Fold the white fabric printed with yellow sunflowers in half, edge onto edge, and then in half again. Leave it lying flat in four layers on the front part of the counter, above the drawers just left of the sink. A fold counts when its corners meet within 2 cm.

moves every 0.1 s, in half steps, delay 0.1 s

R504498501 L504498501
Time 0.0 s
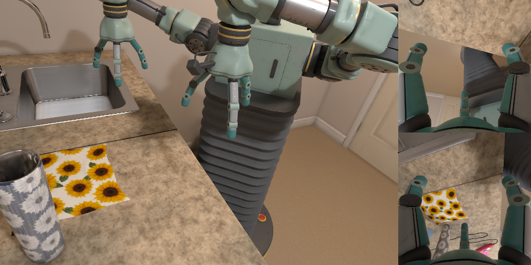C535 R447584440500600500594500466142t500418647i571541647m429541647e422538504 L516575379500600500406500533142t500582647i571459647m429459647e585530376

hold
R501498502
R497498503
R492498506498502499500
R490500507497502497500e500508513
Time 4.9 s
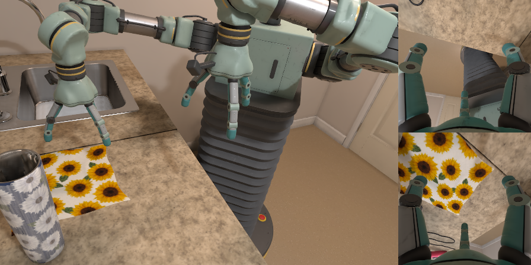C535 R432608396501600500587499549142t500418647i571541647m429541647e421553466 L516575379500600500406500533142t500582647i571459647m429459647e585530376

hold
hold
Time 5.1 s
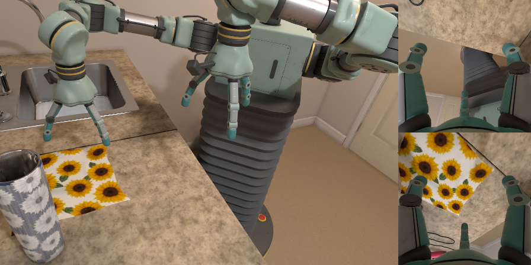C535 R432607396500600500587500549142t500418647i571541647m429541647e421552465 L516575379500600500406500533142t500582647i571459647m429459647e585530376

hold
hold
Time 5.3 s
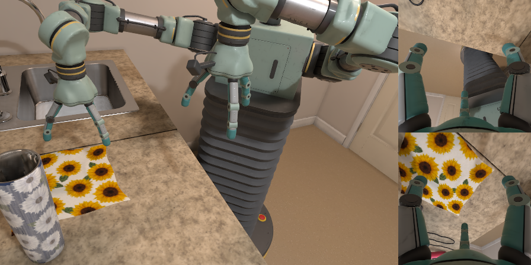C535 R432607396500600500587500549142t500418647i571541647m429541647e421552465 L516575379500600500406500533142t500582647i571459647m429459647e585530376

R506494502
hold
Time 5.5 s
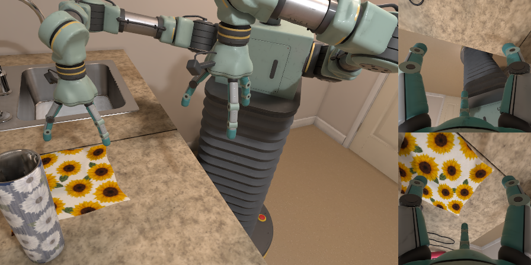C535 R432607396500600500587500549142t500418647i571541647m429541647e421552465 L516575379500600500406500533142t500582647i571459647m429459647e585530376

hold
hold
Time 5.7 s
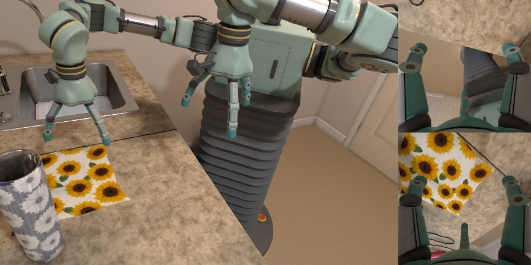C535 R432607396500600500587500549142t500418647i571541647m429541647e421552465 L516575379500600500406500533142t500582647i571459647m429459647e585530376

L506500502499498502500t500499500i499501500m501501500
R501504496 L513518500500492506500t500491500i492505500m508505500
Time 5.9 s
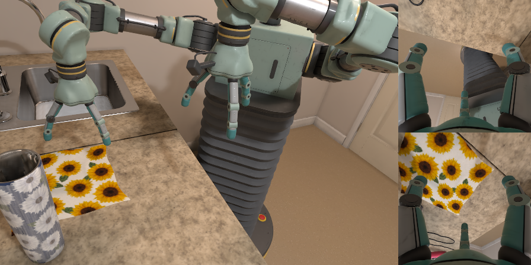C535 R432607396500600500587500549142t500418647i571541647m429541647e421552465 L516575379500600500406500533142t500582647i571459647m429459647e585530376

R499514489 L525540499498484514500t500488500i490506500m510506500
R497528480 L539570495498476520500t500489500i490506500m510505500
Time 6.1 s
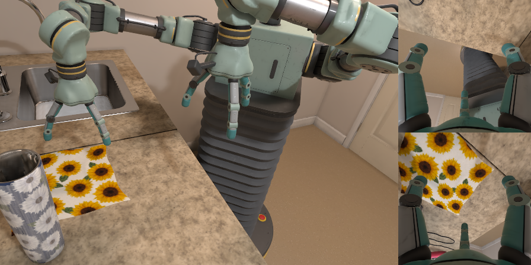C535 R432607396500600500587500549142t500418647i571541647m429541647e421552465 L517576379500600500405500533142t500579647i569461647m431461647e586531375

R495536474 L550590492498468529500t500492500i491505500m510505500
R494542471 L555604491499462531500t500494500i490505500m510505500
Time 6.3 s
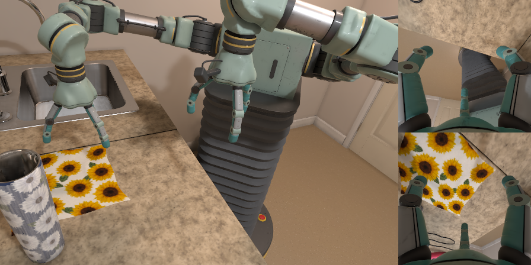C535 R432610394500600500587500549142t500418647i571541647m429541647e421554463 L520582379493600499403494525122t500569647i560466647m440465647e594540370

R492542469 L557608491499460533500t500495500i490505500m510506500
R492544471 L556608493499460533500t500495500i490505500m509506500e602634471
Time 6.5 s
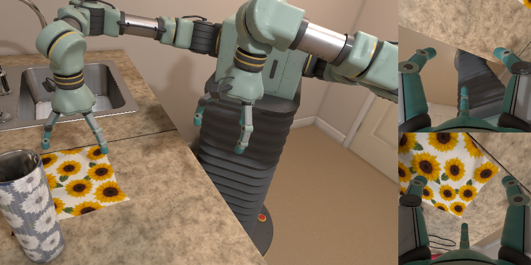C535 R431614391500600501587500549142t500418647i571541647m429541647e422555461 L524591378485599497402485515111t500565647i554469647m446469647e602550366

R492544471 L558608494499460533500t500493500i490506500m510506500
R492544471 L558608494499460533500t500492500i490506500m510506500
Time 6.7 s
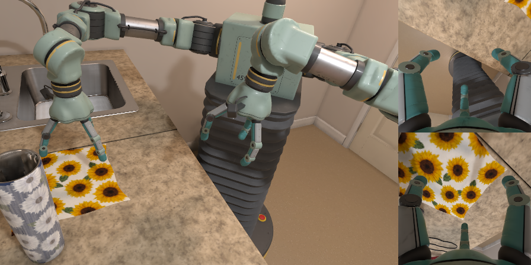C535 R430616389500600501587500549142t500418647i571541647m429541647e422556460 L527597377479598495403479507103t500563647i550471647m450471647e606555365

R491544472 L558608494499460533500t500491500i490506500m510506500
R493546473 L558610494499462533500t500492500i496503500m504502500
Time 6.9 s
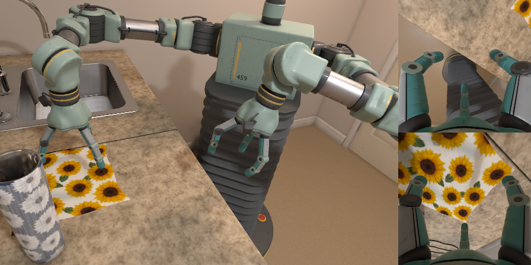C535 R429621386500600501587500549142t500418647i571541647m429541647e423559456 L532608376468594491405468494087t500557647i542475647m458476647e619570364

R494548477 L556610493499462533500t500492500i496502500m504502500
R497550482498500499500 L556610493499462533500t500492500
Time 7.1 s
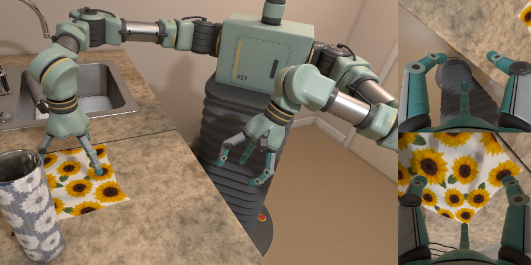C535 R429624385500600501587500549142t500418647i571541647m429541647e424560455 L535615375463592488409462487079t500553647i539477647m461477647e623575365

R499550489 L554606495497462532500t500499499i495503499m505503499
R499542496 L547588497499468527500t500489498i483510496m517510496
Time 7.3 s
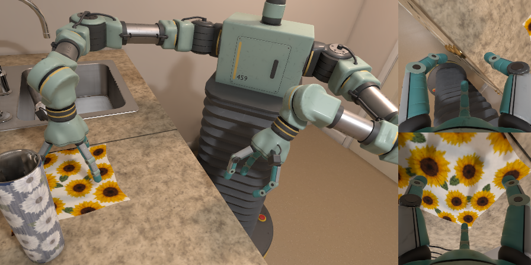C535 R428628383500600501587500549142t500418647i571541647m429541647e424562453 L539623374456588484414453477075t500548647i538478647m462478647e631585368

R500532500 L536564498498476520500t500498500i498502500m502502500
L521536500t500487498i490506497m510506497
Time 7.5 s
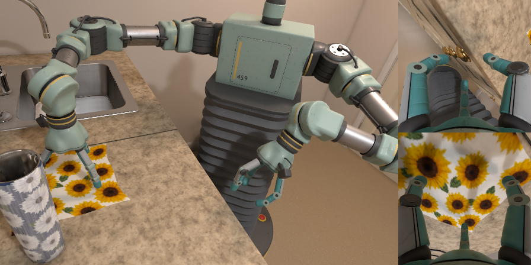C535 R428632382501600500587499549142t500418647i571541647m429541647e424565453 L543632374451584479421446469066t500546646i533481646m467481646e639594373

Lt500501501i509495502m491495502
hold
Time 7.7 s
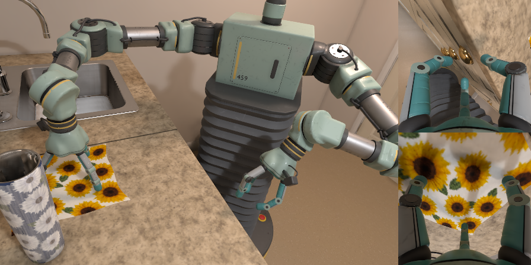C535 R428634382501600500587500549142t500418647i571541647m429541647e424566452 L545636373448582476426443465053t500539646i528484645m472484645e644598376

L502500501500498500500
hold
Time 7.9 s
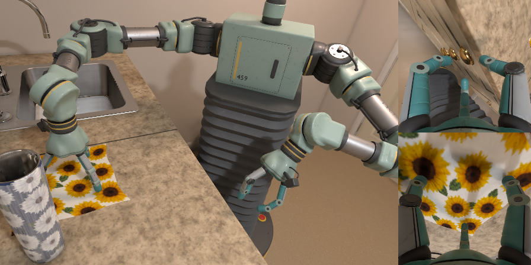C535 R428634382501600500587500549142t500418647i571541647m429541647e424566452 L545636373448582476426442465062t500541646i533481646m467481646e644598376

hold
L501496502
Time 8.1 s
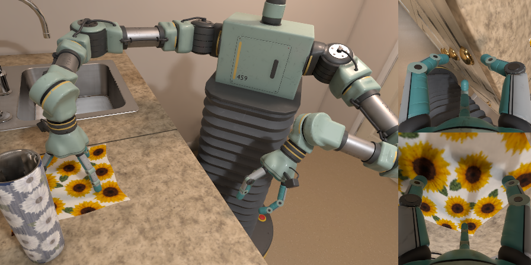C535 R428634382501600500587500549142t500418647i571541647m429541647e424566452 L545636373448582475426443465069t500543647i537479647m463479647e644599376

R503504503
R504514501
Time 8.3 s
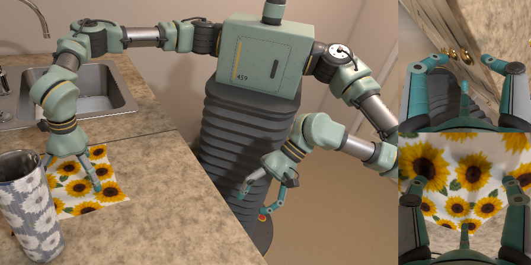C535 R428634382501600500587500549142t500418647i571541647m429541647e424566452 L545636373448582475426443464069t500543647i537479647m463479647e644598376

R504520501
R502518501
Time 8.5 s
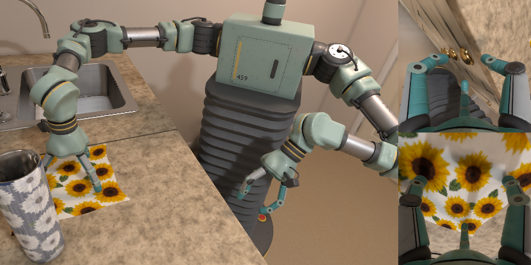C535 R428635382501600500587500549142t500418647i571541647m429541647e424567452 L545636373448582475426443464069t500543647i537479647m463479647e644598376

R514514508
R536510521500500500500
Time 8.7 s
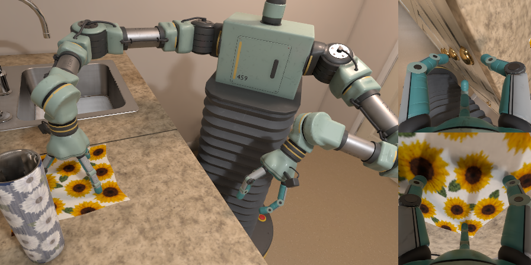C535 R428636382500600499587500549142t500417646i572541646m429541647e424567452 L545636373448582475426443465069t500543647i537479647m463479647e644598376

R568508539500502500500
R596506555t500502501
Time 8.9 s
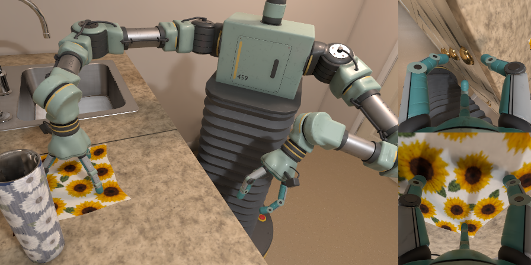C535 R429636382500600499587500549142t500417646i572541646m429541647e424567453 L545636373448582475426443465069t500543647i537479647m463479647e644598376

R618506561500504500500i498501501
R630506563t500502501
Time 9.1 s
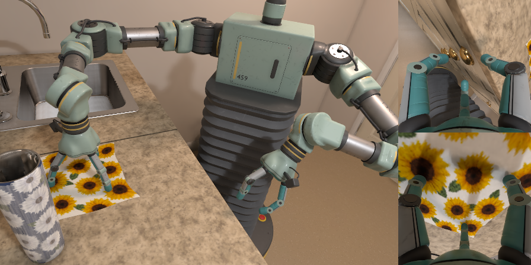C535 R436636385500600499587500548142t500417646i572541646m429541647e423567455 L545636373448582475426443464069t500543647i537479647m463479647e644598376

R637506550502504501500
R642506535i497500501
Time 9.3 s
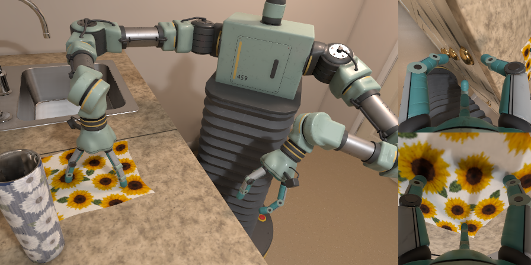C535 R445636390500600499588501548142t500418647i572541646m429541647e422568457 L545636373448582475426443465069t500543647i537479647m463479647e644598376

R644506513500504500500
R644504492t500502500
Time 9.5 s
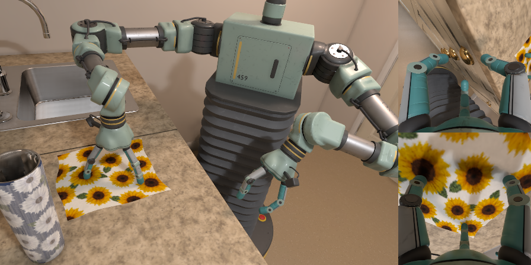C535 R459636394500600499588501547142t500418647i572541647m429541646e424569453 L545636373448582475426443465069t500543647i537479647m463479647e644598376

R643504475500504500500
R642504464i497500501
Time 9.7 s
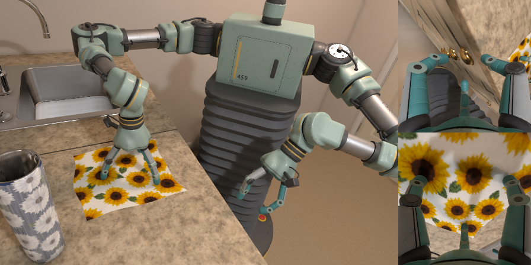C535 R469636393500600499589501546142t500418647i572541646m429541646e428570446 L545636373448582475426443465069t500543647i537479647m463479647e644598376

R641504460500504500500
R641504460500504500500
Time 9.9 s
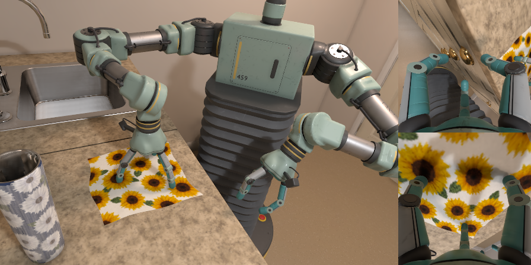C535 R478636390500600499589500545142t500419646i571541646m429541646e430570442 L545636373448582475426443464069t500543647i537479647m463479647e644598376

R626504462500504500500t500500501
R600504471
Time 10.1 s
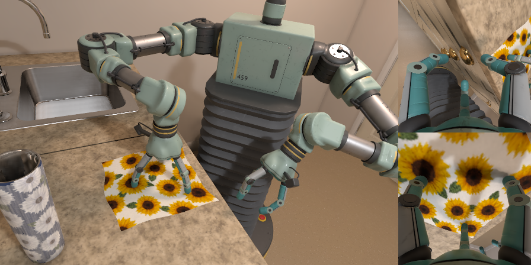C535 R488636387500600500590500544142t500419646i571541646m429541646e436571434 L545636373448582475426443465069t500543647i537479647m463479647e644598376

R568504482500502500500
R538504492
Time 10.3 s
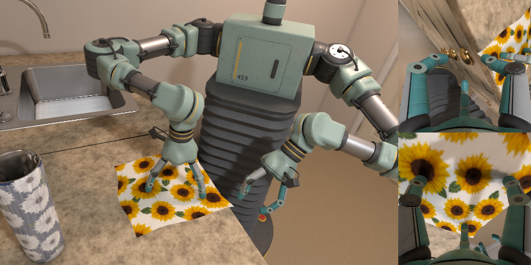C535 R497636384500600500590500543142t500418647i571541647m429541646e442572427 L545636373448582475426443464069t500543647i537479647m463479647e644598376

Rm501501501
Ri498499501
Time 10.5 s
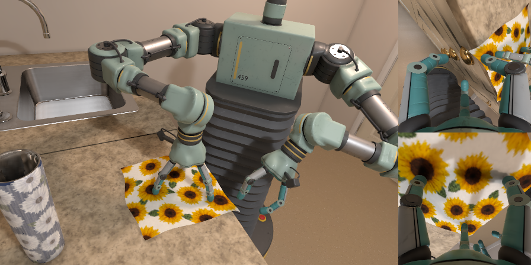C535 R502636382500600500590500543142t500417647i571541647m429541646e445572424 L545636373448582475426443465069t500543647i537479647m463479647e644598376

hold
Rt500502500
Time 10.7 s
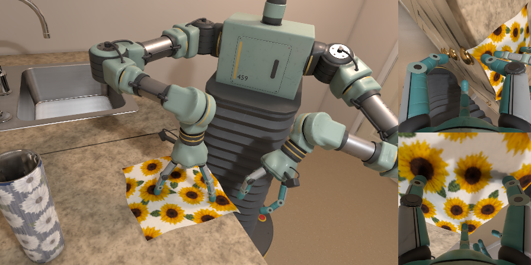C535 R502636382500600499590500543142t500417647i571541647m428542647e445572424 L545636373448582475426443465069t500543647i537479647m463479647e644598376

R501500502m501499500
R503476505498500508500
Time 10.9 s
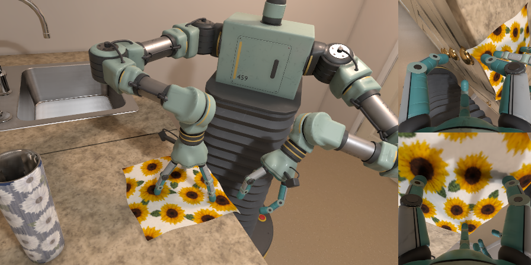C535 R502636382500600499590500543142t500418647i571541647m429542647e445572424 L545636373448582475426443465069t500543647i537479647m463479647e644598376

R505450510494500515500t500505500i495497500m504497500
R522434540489500524500t500512500i490494500m510494500
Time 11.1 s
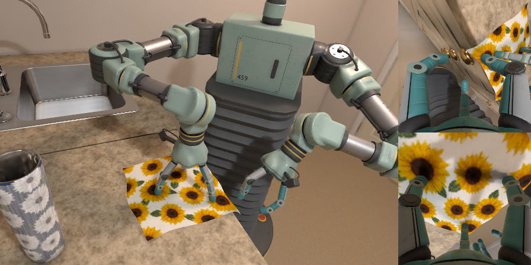C535 R502635382499600499590502543142t500419647i570541647m430541647e446570423 L545636373448582475426443464069t500543647i537479647m463479647e644598376

R541436574485500529500i491495499
R558458609484500535500t500509499i491495499m509495499
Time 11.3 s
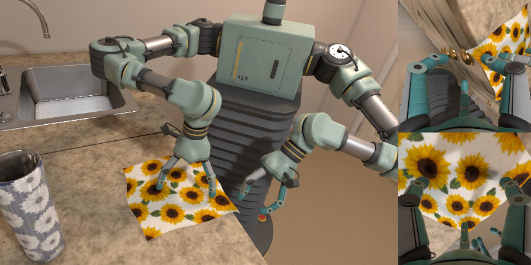C535 R503631383494600497590507543136t500424647i565538647m434538647e447567423 L545636373448582475426443464069t500543647i537479647m463479647e644598376

R568478626483500537500t500506499i491495499m509495499 L499500502
R570492633483500537500t500505500i490494500m509495500 L492506498
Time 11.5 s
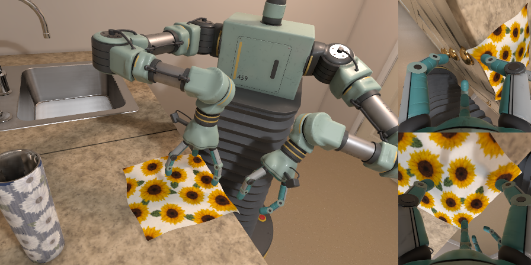C535 R507626391486599493589516542122t500431647i559535647m440535647e450562420 L545636373448582475426443465069t500543647i537479647m463479647e644598376

R569502635485500537500t500506500i489494500m510494500 L483516493
R564524625483500537500t500507500i489493500m510494500 L470522489
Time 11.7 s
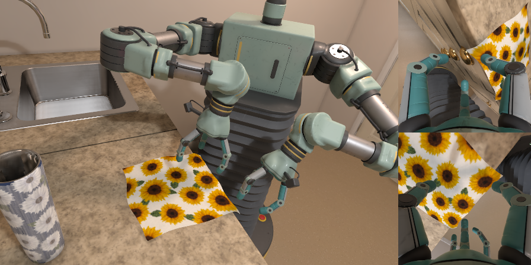C535 R512626401475596488587527541110t500435646i553531646m446532647e458559415 L545636373448582475426443465069t500543647i537479647m463479647e644599376

R554550607483500537500t500508500i490494500m510494500 L459524484
R526580568484500535500t500508500i490494500m510494500 L449516481
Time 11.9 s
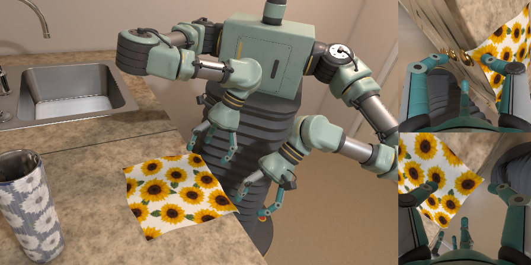C535 R517626411466593483583538540098t500439646i547527646m451528647e470558409 L543638372448582475426443465069t500543647i537479647m463479647e642600376

R494594527484500535500t500508500i496497500m504497500 L446510478
R458576494487502532500t500508500i496498500m504497500 L448502479498502499500
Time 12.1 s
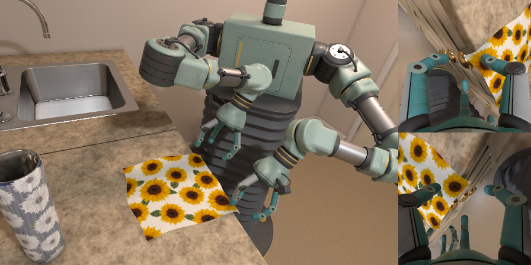C535 R521632418457588479579548538086t500444646i541524646m457525647e485562403 L540640371448582476426443464069t500543647i537479647m463479647e639601375

R434544477488500526500t500508500i498499500m504498500 L453498482
R435514473491500518500t500504500i493496499m507496499 L466496488
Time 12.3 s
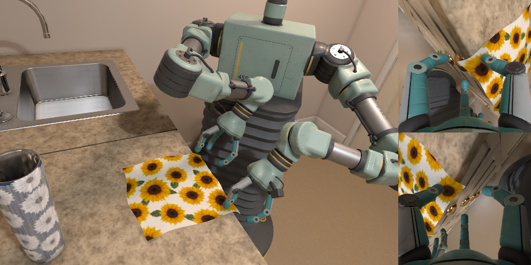C535 R517640417447581475573559535078t500450646i539522646m460523647e492566401 L535641368448582476426443465069t500543647i537479647m463479647e633602374

R450500479492500512500t500516498i478487494m522488494 L477496493
R472496490495500509500t500501500i499499500m502499500 L488498497
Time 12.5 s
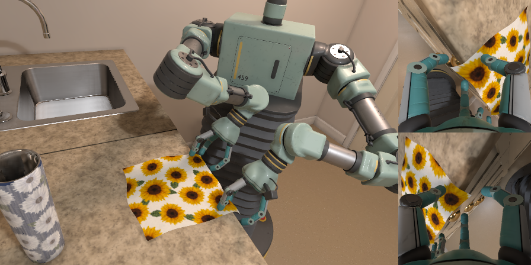C535 R513641415444578474571562534073t500453646i537521646m462522647e491565402 L532641367448582476426443465069t500543647i537479647m463479647e631602373

R487496496t500501500i506503501m495503501
Rt500496501
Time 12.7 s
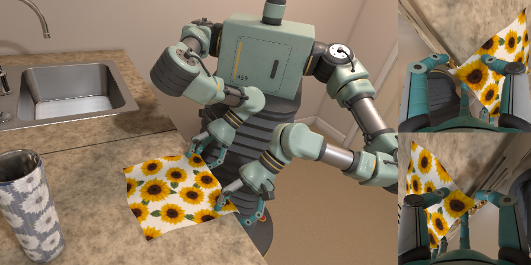C535 R510641414442576472569565533050t500461646i525515644m473515644e490564402 L531641367448582475426443465069t500543647i537479647m463479647e630602373

hold
hold
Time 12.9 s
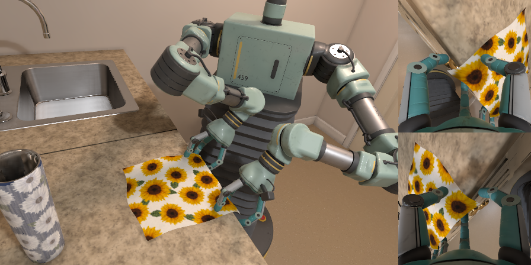C535 R509641414441575472568566533068t500457646i536520646m464521646e490564402 L531641366448582475426443466069t500543647i537479647m463479647e630602373

hold
hold
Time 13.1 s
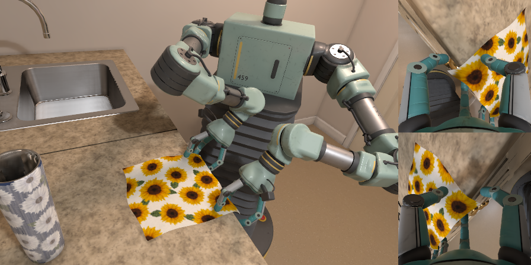C535 R509641414441575472568566533069t500457646i537521646m463521646e490564402 L531641366448582475426443466069t500543647i537479647m463479647e630602373

L499496504
R497500503 L498494506
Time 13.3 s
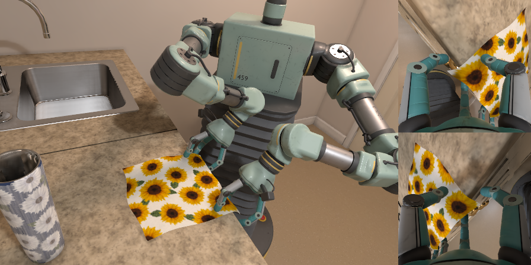C535 R509641414441575472568566532070t500457647i537521646m463521646e490564402 L531641366448582475426443465069t500543647i537479647m463479647e630602373

hold
hold
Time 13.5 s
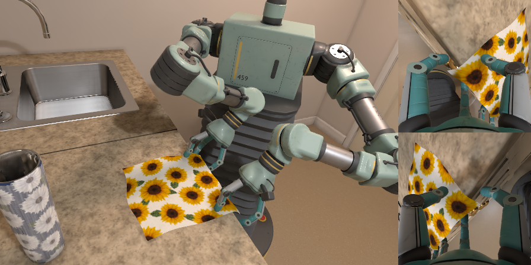C535 R509641414441575472568566532070t500457647i537521646m463521646e490564402 L531641366448582475426443465069t500543647i537479647m463479647e630602373

hold
hold
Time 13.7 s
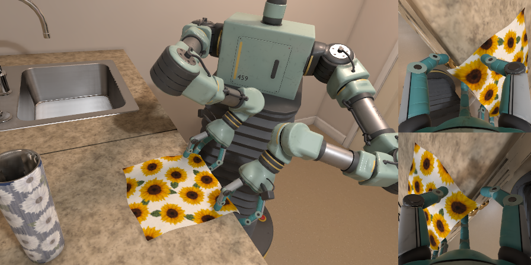C535 R509641414441575472568566532070t500457647i537521646m463521646e490564402 L531641367448582475426443465069t500543647i537479647m463479647e630602373

R501490502t500505500i496498500m504498500 L501492502500498500500t500495500i495503500m505503500
R505482504t500509500i492496500m508496500e500482500 L506488502t500491500i492505500m508505500
